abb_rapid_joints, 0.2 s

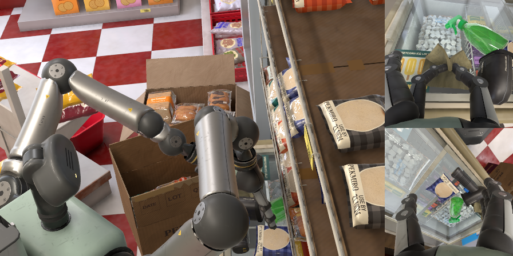R joints -14 142 46 113 -83 54 55, 411 -261 994, 0 0 -100, 0 100 0, 126, tips 0 -75 145, 23 74 147, 0 74 147, -23 74 147. L joints 128 22 -123 115 -20 -12 -135, 583 -95 875, 51 -62 -59, -76 -64 2, 3, tips 0 13 146, 23 -89 138, 0 -9 144, -23 -103 128. Torso joints 477. Camera -379 -1018 2109, 52 60 -61, 69 -71 -11
T_ROB_R: MoveAbsJ [-14.0,142.5,46.1,113.2,-83.4,54.0,55.5], vmax, fine, tool0;
T_ROB_R: g_MoveTo 126.1;
T_ROB_R: Set_thumb [0.0,-75.3,145.1];
T_ROB_R: Set_index [23.0,73.6,146.7];
T_ROB_R: Set_middle [0.0,73.6,146.7];
T_ROB_R: Set_ring [-23.0,73.6,146.7];
T_ROB_L: MoveAbsJ [127.9,22.1,-123.2,114.5,-19.6,-11.7,-135.5], vmax, fine, tool0;
T_ROB_L: g_MoveTo 3.3;
T_ROB_L: Set_thumb [0.0,12.5,145.8];
T_ROB_L: Set_index [23.0,-89.5,138.4];
T_ROB_L: Set_middle [0.0,-8.5,143.7];
T_ROB_L: Set_ring [-23.0,-103.3,128.0];
Set_torso [477.3];

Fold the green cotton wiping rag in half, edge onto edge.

T_ROB_L: MoveAbsJ [123.4,26.1,-124.5,118.3,-10.8,-21.3,-143.0], vmax, fine, tool0;
T_ROB_L: g_MoveTo 0.0;
T_ROB_L: Set_thumb [0.0,10.2,144.5];
T_ROB_L: Set_index [23.0,-89.5,138.3];
T_ROB_L: Set_middle [0.0,-3.1,141.4];
T_ROB_L: Set_ring [-23.0,-103.3,127.9];
